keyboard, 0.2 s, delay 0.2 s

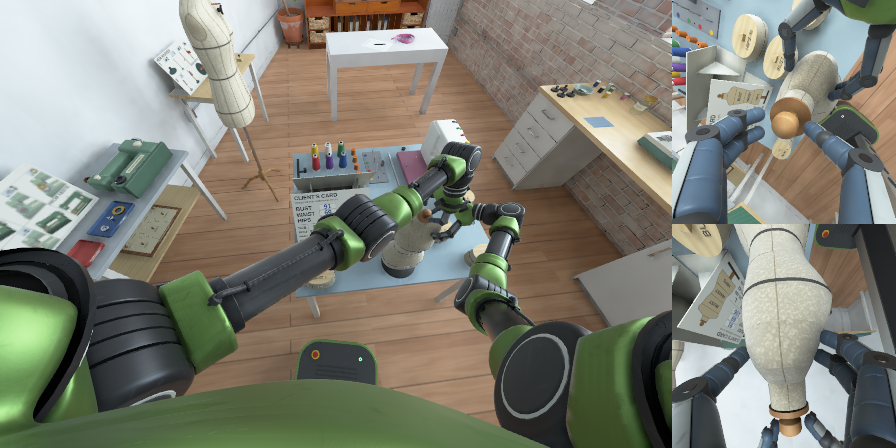R 361 742 453, -82 57 -10, 11 -1 -99, 72, tips 0 -46 145, 12 45 146, -12 40 147. L 311 643 447, -14 95 26, 42 30 -86, 42, tips 0 30 145, 12 -29 147, -12 -29 147. Base. Camera 1096, 0 85 53, 100 0 0

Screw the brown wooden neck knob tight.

R> x14 L> d1 w1 q26 j1 x5 thumb 0 -3 -1 index 0 2 -1 middle 0 2 0
